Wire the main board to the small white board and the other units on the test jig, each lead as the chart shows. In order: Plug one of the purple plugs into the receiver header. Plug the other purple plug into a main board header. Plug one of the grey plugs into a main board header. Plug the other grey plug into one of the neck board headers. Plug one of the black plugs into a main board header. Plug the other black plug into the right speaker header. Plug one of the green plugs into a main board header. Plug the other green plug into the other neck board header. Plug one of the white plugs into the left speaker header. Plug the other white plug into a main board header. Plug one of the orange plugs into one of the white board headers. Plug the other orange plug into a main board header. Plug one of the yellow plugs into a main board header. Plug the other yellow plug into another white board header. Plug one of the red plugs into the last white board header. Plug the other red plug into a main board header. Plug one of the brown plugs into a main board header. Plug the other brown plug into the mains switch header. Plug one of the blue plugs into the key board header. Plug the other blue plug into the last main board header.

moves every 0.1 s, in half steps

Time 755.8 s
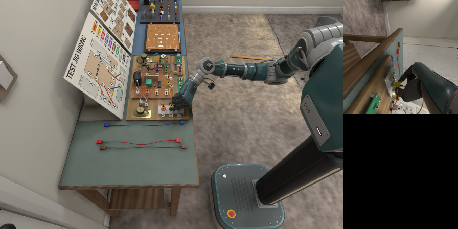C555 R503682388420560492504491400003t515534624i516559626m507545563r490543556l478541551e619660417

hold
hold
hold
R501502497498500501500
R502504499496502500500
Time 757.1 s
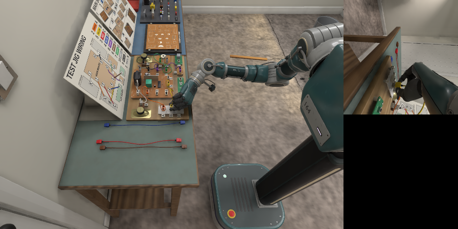C555 R504683388420559490501486401003t513535624i516560626m507545563r490543556l478541551e620661415

R502508499499500498500t504517494i503482493
R502508499
R502510499497500499500
R502510499
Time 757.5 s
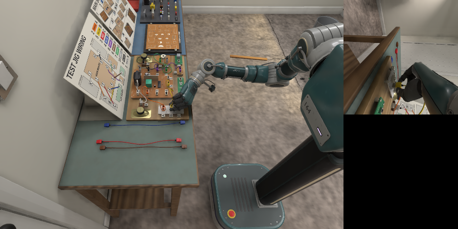C555 R504683388420559489501484401002t511535624i515560626m507545563r490543556l478541551e620661415

R503510498
R503510498
R503512498499502498500
hold
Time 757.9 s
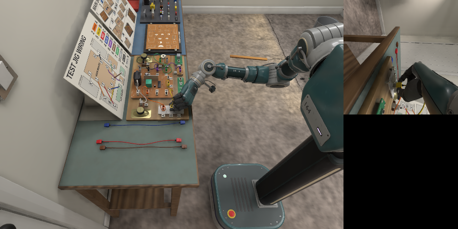C555 R504683388419558490500483401002t510536623i515560626m507545563r490543556l478541551e621662414

hold
R502510499
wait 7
R500510500499500498500
hold
R500510500
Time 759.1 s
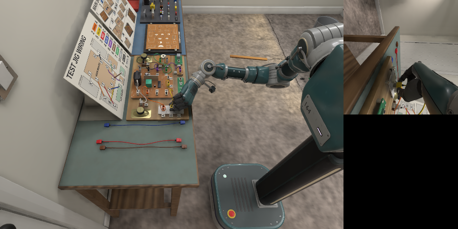C555 R504683388419558489500482402002t510536623i515560626m507545563r490543556l478541551e621662414

R497510499499500498500
R497510499498500497500
hold
R501506502
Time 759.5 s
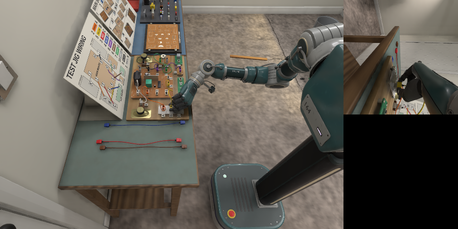C555 R503684388420559489500481402002t510536623i515560626m507545563r490543556l478541551e620662414

hold
R500508500500502500500
hold
hold
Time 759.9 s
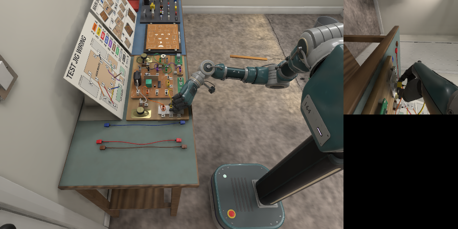C555 R503684388420558489499481402002t511536623i515561626m507545563r490543556l478541551e620662414

hold
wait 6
R500506500503498498500
R500504500506498499500
R500504500507498500500
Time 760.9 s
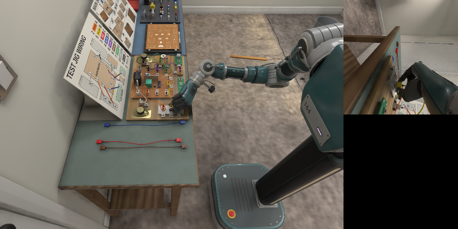C555 R503684388420559490501483401002t511536623i515560626m507545563r490543556l478541551e620662414

R498502501507498500500
R498500501506498499500
R498500501506498499500
R498500501507498500500
